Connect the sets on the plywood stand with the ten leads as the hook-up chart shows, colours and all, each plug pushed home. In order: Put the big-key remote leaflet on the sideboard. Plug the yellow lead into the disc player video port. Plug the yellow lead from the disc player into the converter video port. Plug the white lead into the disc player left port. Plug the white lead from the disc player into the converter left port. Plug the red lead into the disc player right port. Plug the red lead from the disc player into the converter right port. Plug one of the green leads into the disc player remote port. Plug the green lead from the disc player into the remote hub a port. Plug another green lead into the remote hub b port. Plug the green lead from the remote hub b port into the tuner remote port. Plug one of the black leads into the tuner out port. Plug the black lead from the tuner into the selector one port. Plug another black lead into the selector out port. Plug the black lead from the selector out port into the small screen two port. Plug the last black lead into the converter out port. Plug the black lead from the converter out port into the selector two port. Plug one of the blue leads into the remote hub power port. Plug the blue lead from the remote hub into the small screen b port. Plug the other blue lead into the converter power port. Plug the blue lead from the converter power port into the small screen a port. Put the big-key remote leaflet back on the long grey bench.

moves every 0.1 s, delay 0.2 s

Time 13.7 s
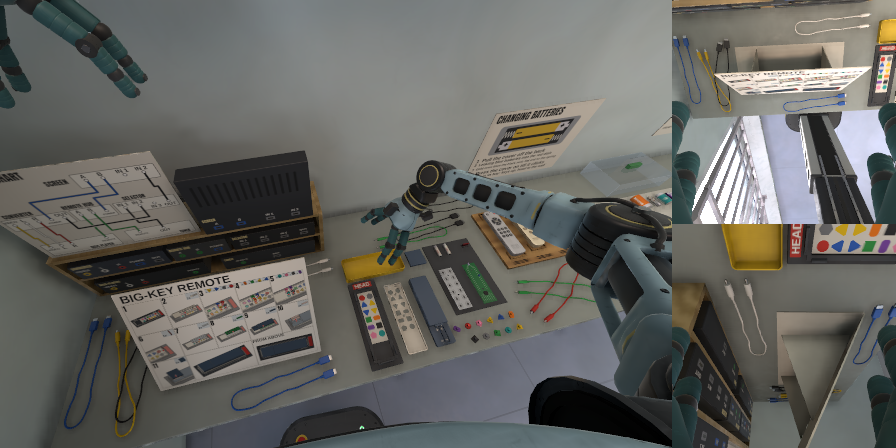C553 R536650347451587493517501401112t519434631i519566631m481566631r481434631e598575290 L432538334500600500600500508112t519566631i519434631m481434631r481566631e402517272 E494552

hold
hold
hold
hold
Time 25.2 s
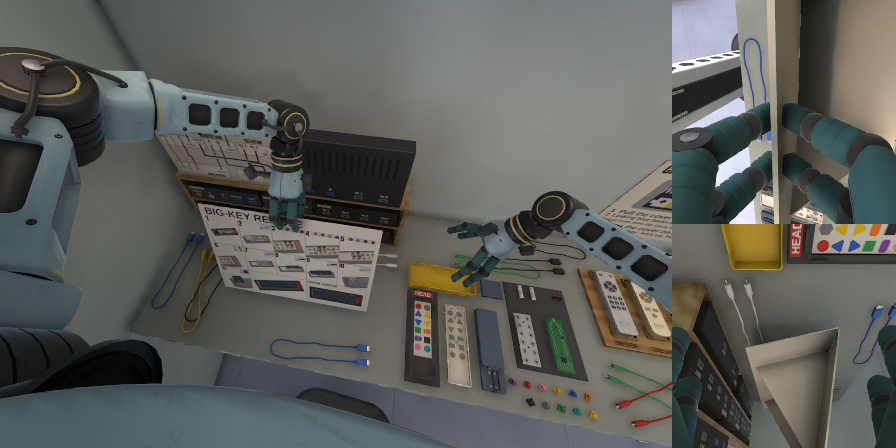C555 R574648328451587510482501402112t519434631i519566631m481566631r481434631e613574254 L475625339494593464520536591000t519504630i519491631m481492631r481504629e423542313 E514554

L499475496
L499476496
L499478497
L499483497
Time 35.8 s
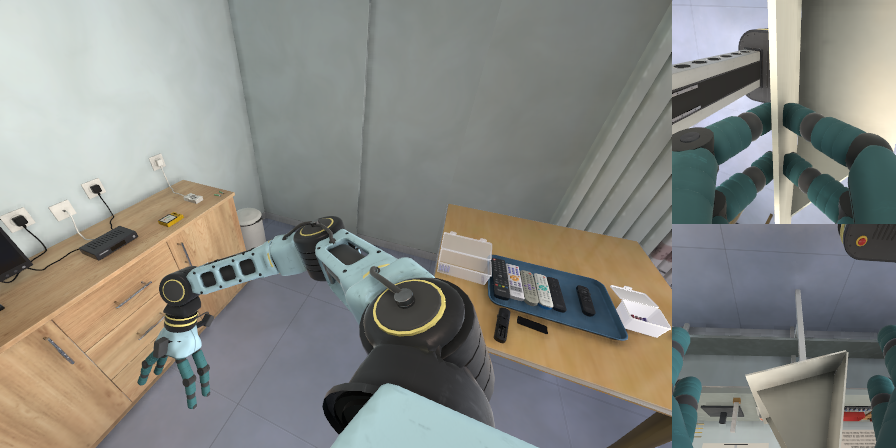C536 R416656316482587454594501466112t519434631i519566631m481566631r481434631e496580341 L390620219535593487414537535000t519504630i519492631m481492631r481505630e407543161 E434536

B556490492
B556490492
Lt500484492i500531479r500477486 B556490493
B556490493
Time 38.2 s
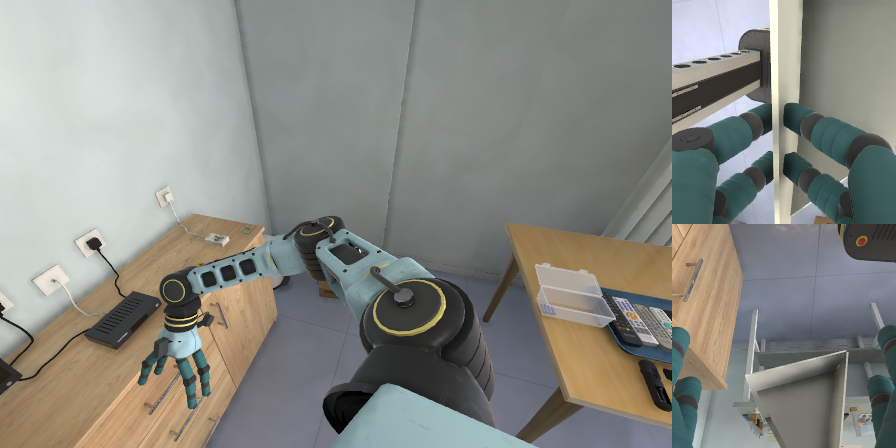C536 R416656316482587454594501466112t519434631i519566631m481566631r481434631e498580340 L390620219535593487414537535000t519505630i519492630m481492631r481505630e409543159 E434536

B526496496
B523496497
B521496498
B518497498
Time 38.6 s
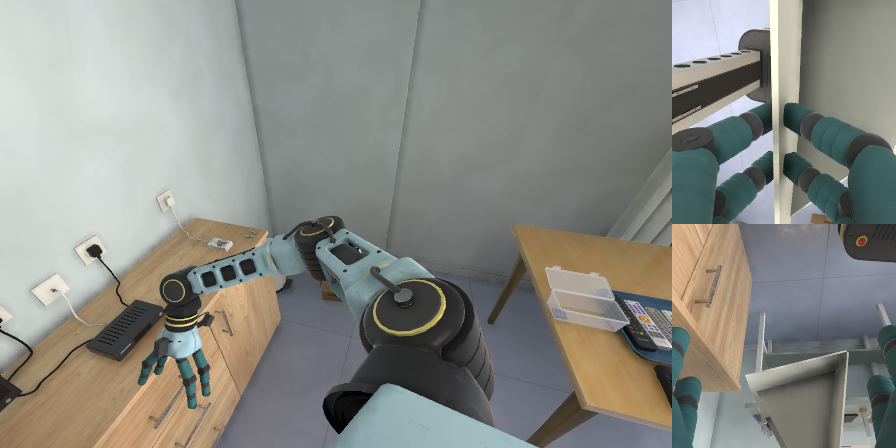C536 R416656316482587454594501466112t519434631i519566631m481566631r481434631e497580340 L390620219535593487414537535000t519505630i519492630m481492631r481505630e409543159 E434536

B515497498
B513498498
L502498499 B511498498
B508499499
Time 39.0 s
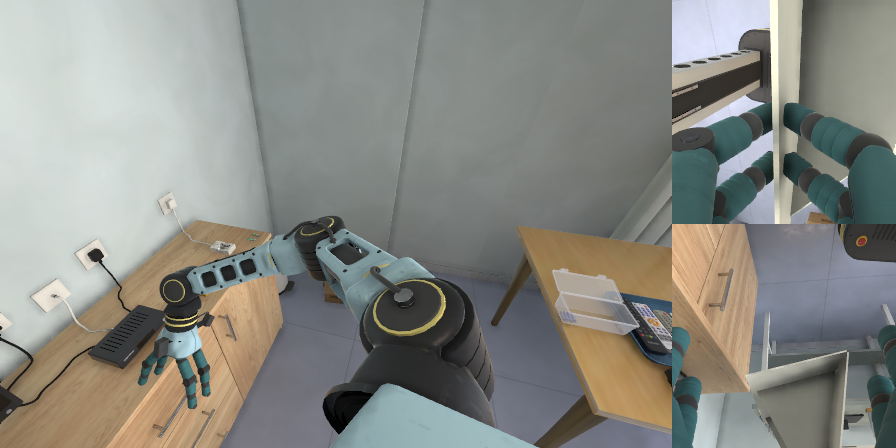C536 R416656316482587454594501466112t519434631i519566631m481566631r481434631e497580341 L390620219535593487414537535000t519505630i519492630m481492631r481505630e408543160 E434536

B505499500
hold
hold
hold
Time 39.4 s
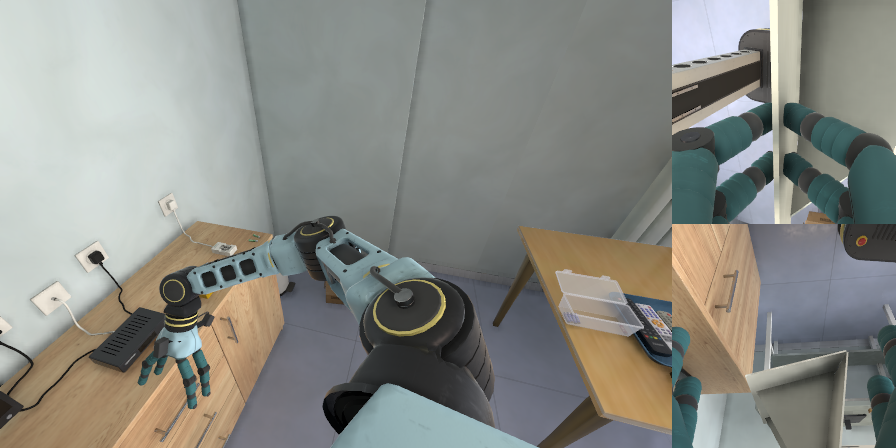C536 R416656316482587454594501466112t519434631i519566631m481566631r481434631e497580341 L390620219535593487414537535000t519505630i519492630m481492631r481505630e408543160 E434536

hold
hold
hold
E503500
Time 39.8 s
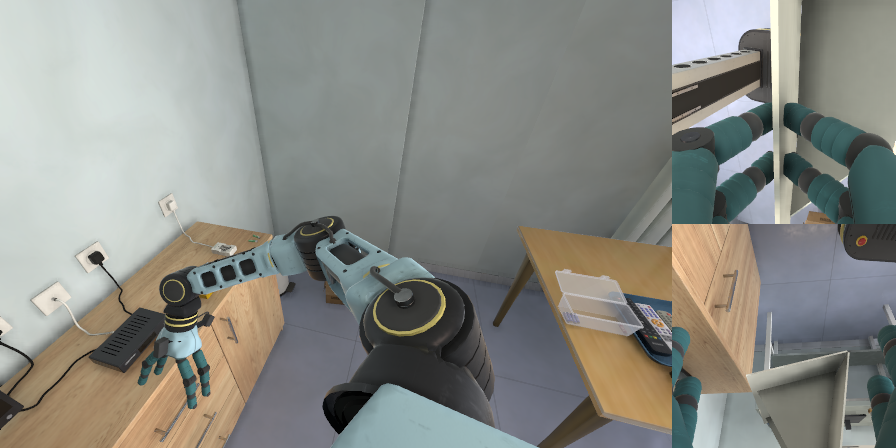C536 R416656316482587454594501466112t519434631i519566631m481566631r481434631e496580342 L390620219535593487414537535000t519505630i519492630m481492631r481505630e407543161 E434536

E520503
E548508
E581513
E611517
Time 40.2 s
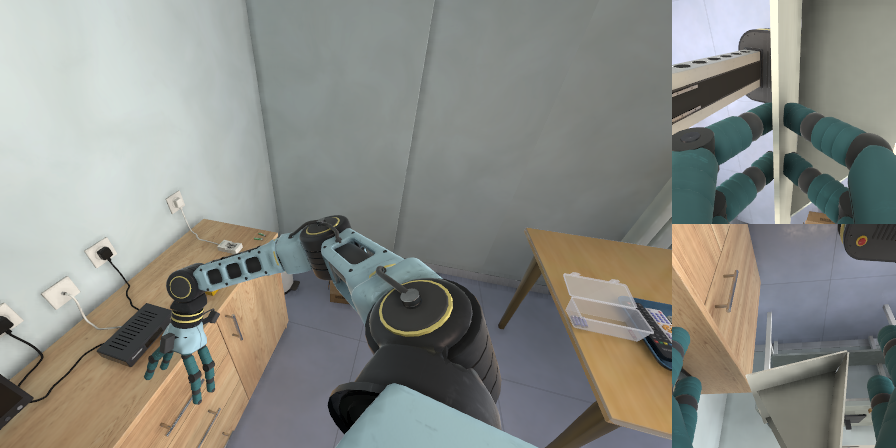C536 R423656322479587455591501459112t519434631i519566631m481566631r481434631e505580341 L390620228534593485417537542000t519505630i519492630m481492631r481505630e402543168 E439536

E633521
E643522
E641522
E627520
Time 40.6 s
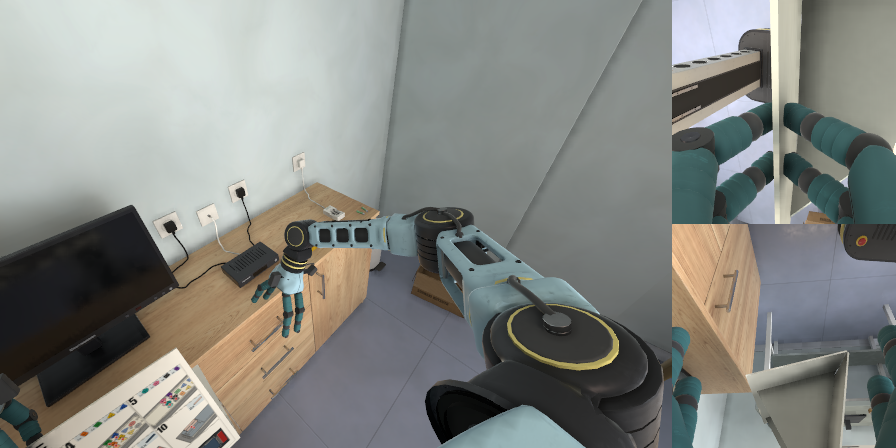C540 R472654347461587469564501423112t519434631i519566631m481566631r481434631e554578329 L401618276524593472443537574000t519505630i519492630m481492631r481505630e387541217 E464540

E603516
E569511
hold
hold
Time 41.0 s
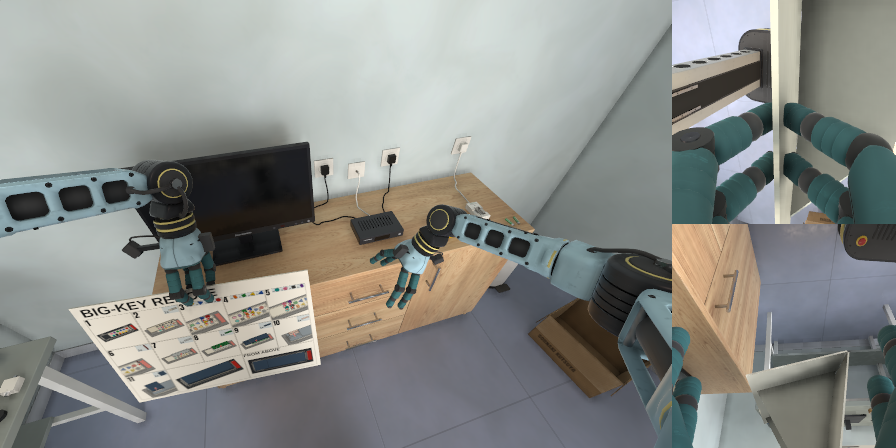C545 R541652344451587495513501401112t519434631i519566631m481566631r481434631e601576284 L443616323505593463492537593000t519505630i519492630m481492631r481505630e399539280 E497545

hold
Lt500483491i500530479r500477487
hold
hold
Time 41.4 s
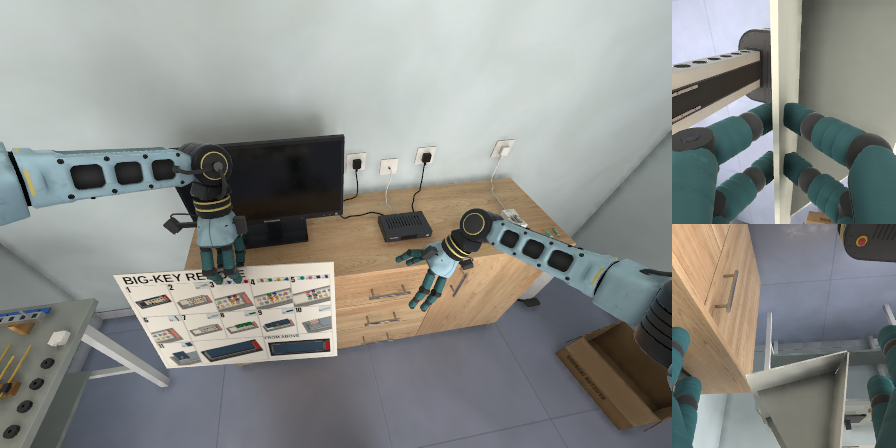C546 R547652341450587497508501400112t519434631i519566631m481566631r481434631e604576279 L448616326503593463497537593000t519505630i519492630m481492631r481505630e402539286 E500546

hold
B502500500
B508501502
B517502504
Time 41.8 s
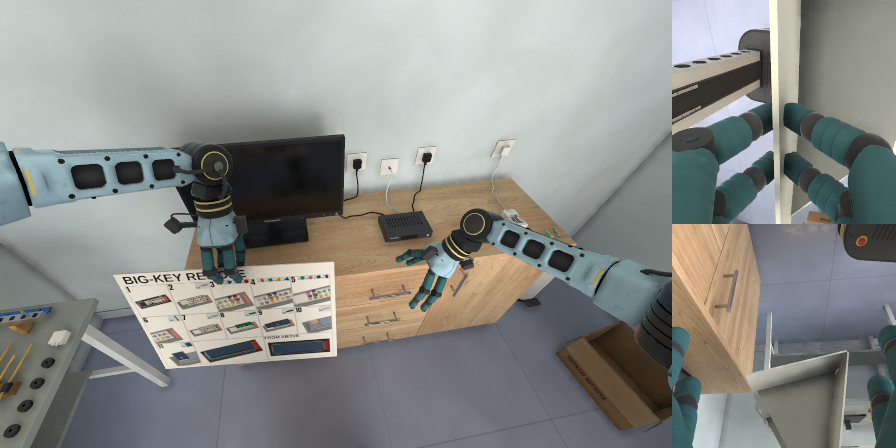C546 R547652341450587497507501400112t519434631i519566631m481566631r481434631e604576279 L448616326503593463497537593000t519505630i519492630m481493631r481505630e402539286 E500546

B526503506
B534504507
B540505508
B544505510
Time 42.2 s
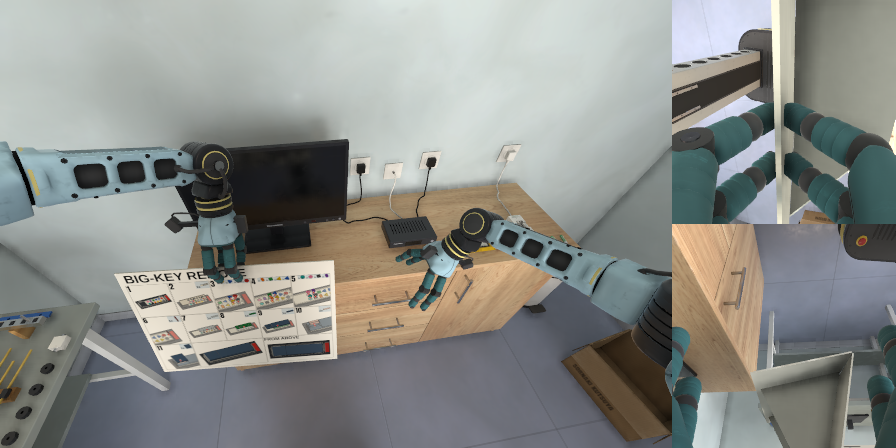C546 R547651343450587498507501400112t519434631i519566631m481566631r481434631e603577279 L448616327503593463497537593000t519505630i519492630m481493631r481505630e403539286 E500546

B547505511
B548506510
B547506510
B544505510
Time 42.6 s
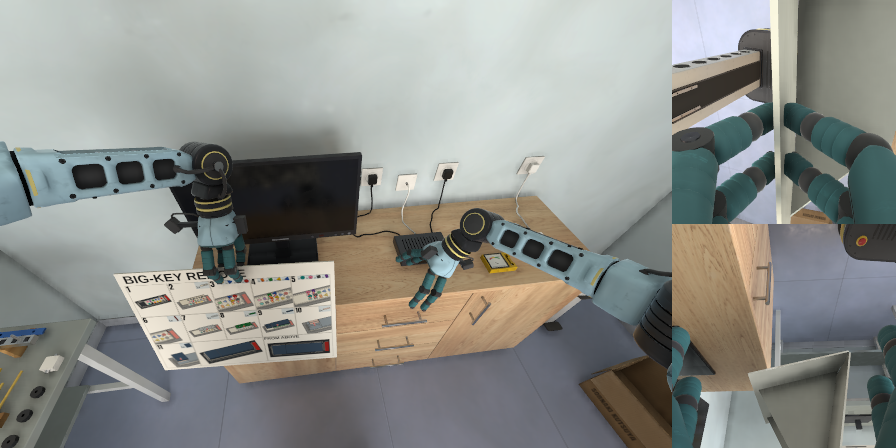C546 R547652341450587497507501400112t519434631i519566631m481566631r481434631e604576276 L448616326503593463497537593000t519505630i519492630m481493631r481505630e403539283 E500546

B539505509
B534504507
B527503506
B518502504
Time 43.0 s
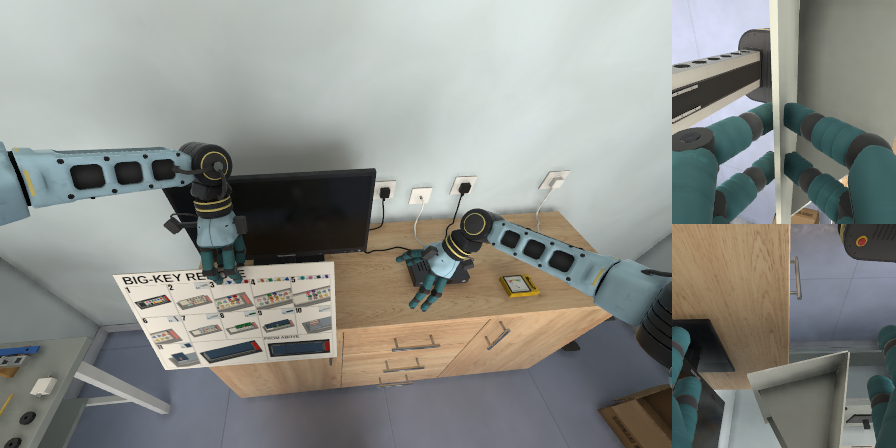C546 R547652341450587497507501400112t519434631i519566631m481566631r481434631e604576276 L448616325503593463497537593000t519505630i519492630m481493631r481505630e403539283 E500546

B509501502
hold
hold
hold
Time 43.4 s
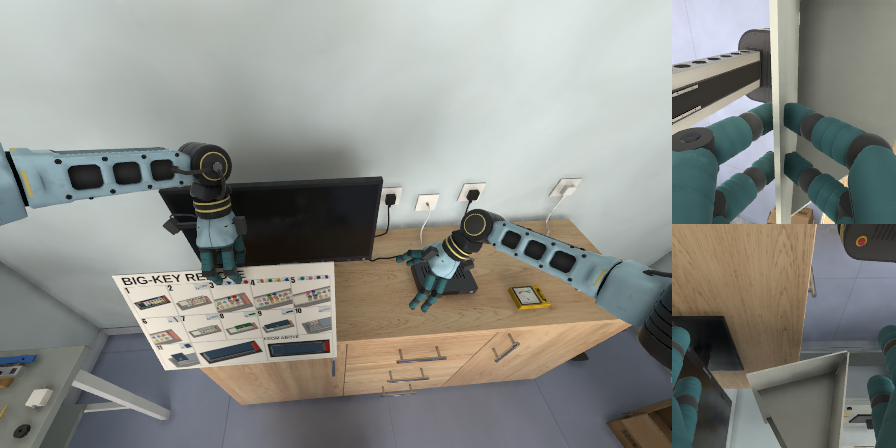C546 R547652340450587497508501400112t519434631i519566631m481566631r481434631e604576277 L448616325503593463497537593000t519505630i519492630m481493631r481505630e402538284 E500546

hold
hold
L500502502
L500504502501500500500
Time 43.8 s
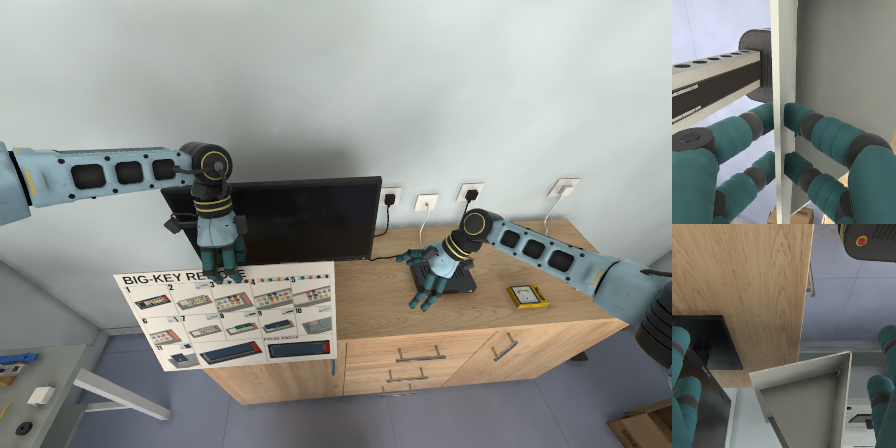C546 R547652342450587497507501400112t519434631i519566631m481566631r481434631e603576280 L448616326503593463497537593000t519505630i519492630m481493631r481505630e402539286 E500546

L500508503503500500500r500476485
L500511505504500500500
L500514508504500501500
L500515510504500501500
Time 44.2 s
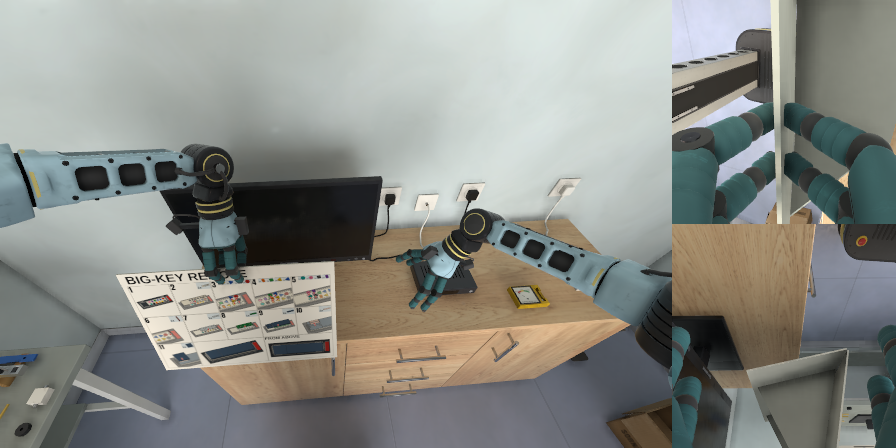C546 R547652341450587497507501400112t519434631i519566631m481566631r481434631e604576279 L448618327503593464497536593000t519505630i519492630m481493631r481505630e402539286 E500546

L500516510504500501500
L500516509504500500500
L500516508504500500500
L499516507504500500500
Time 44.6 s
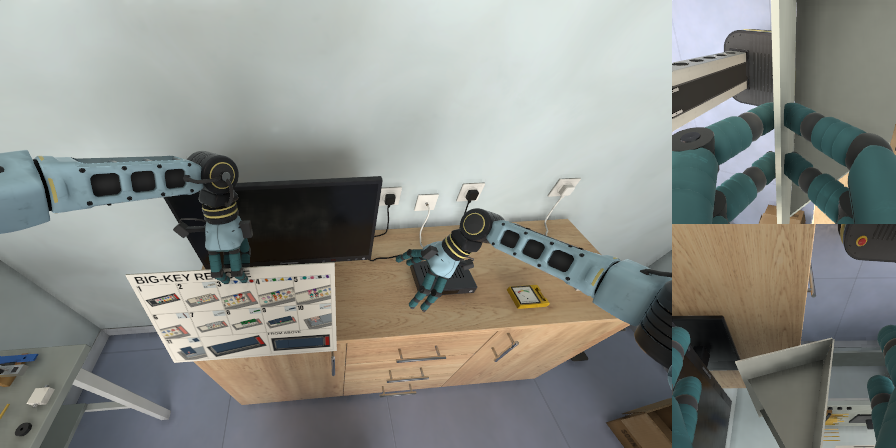C546 R547652341450587497507501400112t519434631i519566631m481566631r481434631e604576279 L448624331502595469497531595000t519505630i519492630m481493631r481505630e404542288 E500546

L499516507504500501500
L498516508505499501500
L498514507
L499510505503500500500
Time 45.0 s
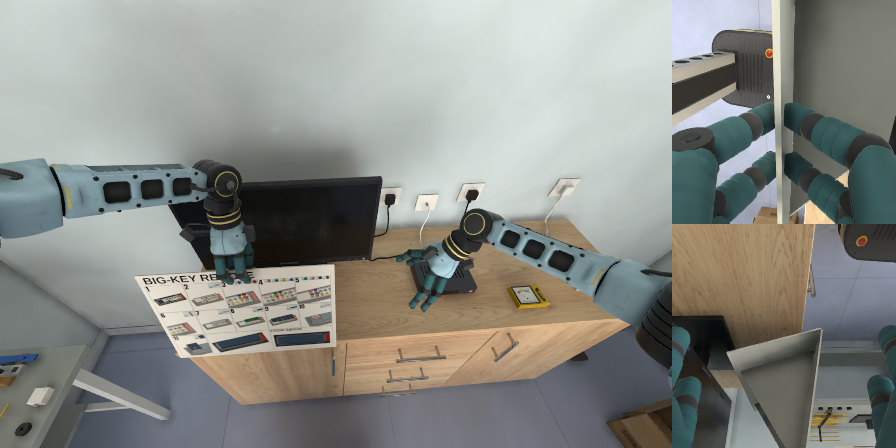C546 R547652341450587497507501400112t519434631i519566631m481566631r481434631e604576279 L448629334501596473496528596000t519505630i519492630m481493631r481505630e406545289 E500546

L500506503502500500500
R500499498 L500502501
hold
L500499498501500500500
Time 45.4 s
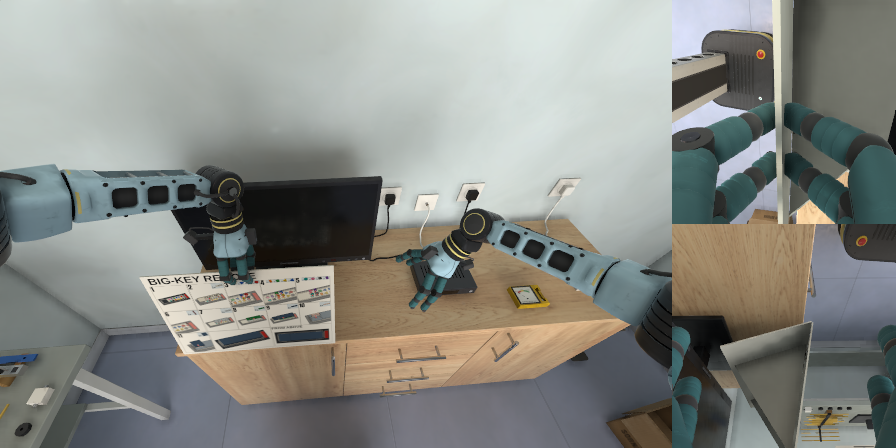C546 R547652341450587497507501400112t519434631i519566631m481566631r481434631e604576279 L448632335501597475496525597000t519505630i519492630m481493631r481505630e406546290 E500546

hold
hold
L499498499
hold
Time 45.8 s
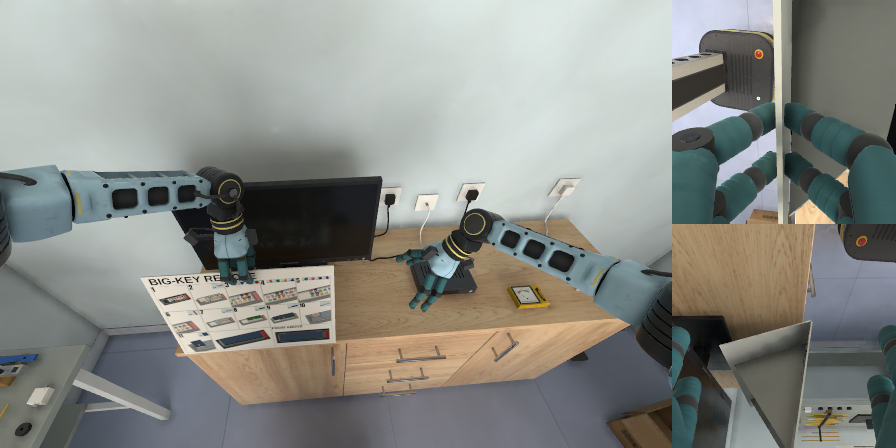C546 R547652341450587497507501400112t519434631i519566631m481566631r481434631e604576279 L448633335501597476496525597000t519505630i519492630m481493631r481505630e406546290 E500546

L500498498
L501499496
L501499493
L500500492
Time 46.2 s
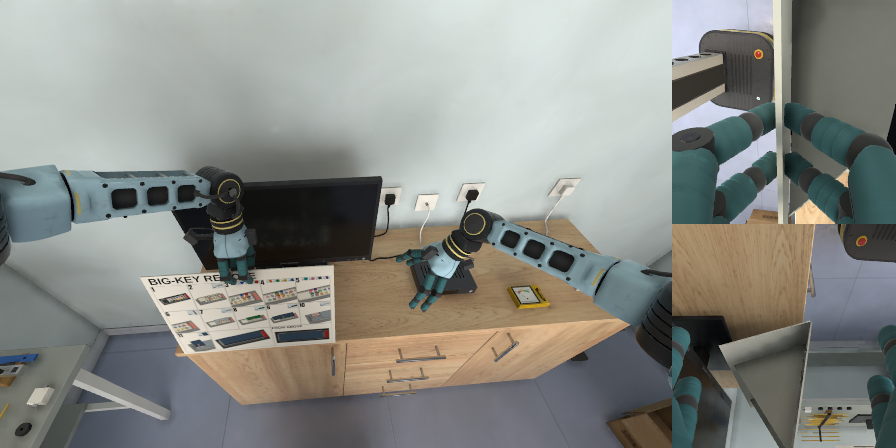C546 R547652341450587497507501400112t519434631i519566631m481566631r481434631e604576279 L448632335501597476496524597000t519505630i519492630m481493631r481505630e406546290 E500546

L500501491
L500501491
L500501491
L500501492
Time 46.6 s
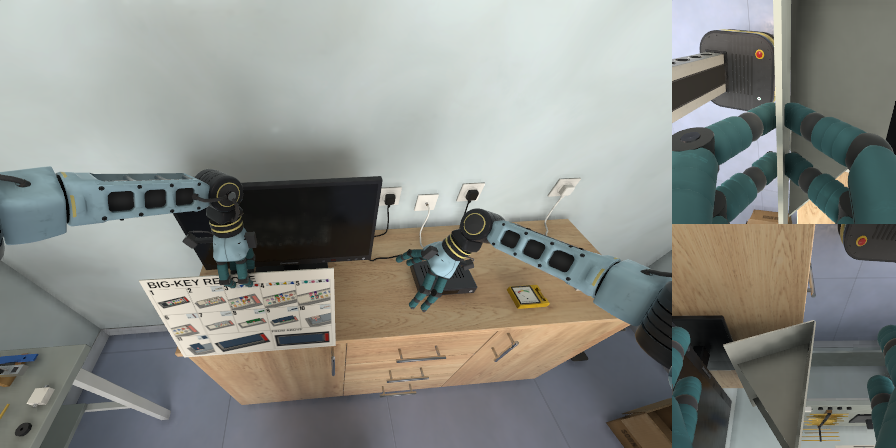C546 R547652341450587497507501400112t519434631i519566631m481566631r481434631e604576279 L448633333501597476496524597000t519505630i519492630m481493631r481505630e405546289 E500546

L500502492
L500502492
L500502493
L500503495
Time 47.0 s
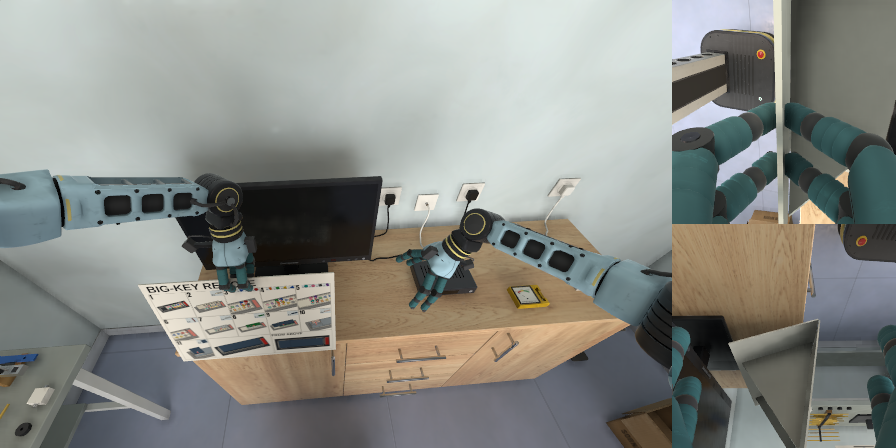C546 R547652341450587497507501400112t519434631i519566631m481566631r481434631e604576279 L448634331501597476496524597000t519505630i519492630m481493631r481505630e404546288 E500546

L500503496
L500503498
L500503498
L500504499
